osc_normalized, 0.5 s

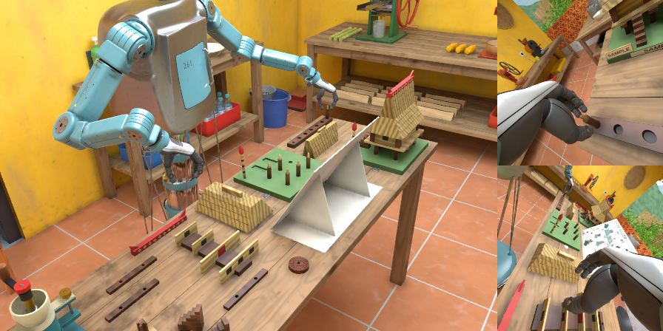R 269 -382 974, 0 0 -100, 65 76 0, 52, tips 15 13 124, 24 80 126, 6 80 125. L 474 555 837, 0 0 -100, -87 -49 0, 27, tips 15 -26 124, 24 -67 125, 6 -68 125. Base. Camera 894 -1337 1641, -35 79 -50, 93 37 -5

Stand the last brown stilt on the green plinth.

[0.000, 0.000, 0.000, 0.000, 0.000, 0.000, -0.08, 0.000, 0.000, 0.000, 0.000, 0.000, 0.000, 0.000, 0.000, 0.000, 0.000, 0.003, -0.114, 0.000, 0.000, 0.000, 0.73, 0.000, -0.029, 0.000, 0.000, 0.031, -0.001, 0.000, 0.035, -0.001, 0.000, 0.000, 0.000]
